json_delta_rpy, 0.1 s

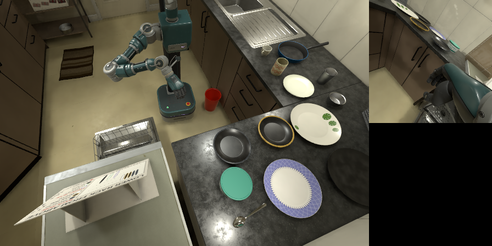R 473 -31 878, 13 15 -98, 87 45 19, 25, tips 15 27 124, 21 66 125, 4 67 125, -12 68 121, -28 70 109. Base. Camera 1140 -157 1729, -47 11 -88, 21 98 1

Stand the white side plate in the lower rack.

{"arm": {"position": {"x": -0.4, "y": 0.0, "z": 0.2}}, "base": {"forward": 8.0, "left": -0.1, "turn_left": 1.3}}
